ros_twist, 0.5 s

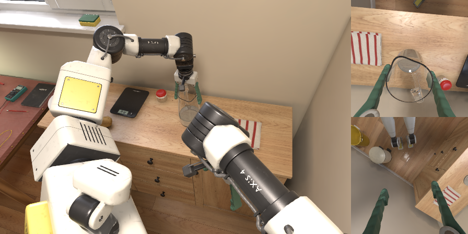R 434 22 354, 0 0 -100, 0 100 0, 124. L 608 539 171, 0 0 -100, -64 77 0, 107. Camera 238 -212 1038, 23 60 -77, 87 -47 -11

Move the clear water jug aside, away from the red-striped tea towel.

right_twist: {linear: {x: 0.000, y: 0.000, z: 0.000}, angular: {x: 0.00, y: 0.00, z: 0.00}}
right_gripper: {position: 0.124}
left_twist: {linear: {x: 0.000, y: 0.003, z: 0.041}, angular: {x: 0.00, y: 0.00, z: 0.00}}
left_gripper: {position: 0.098}
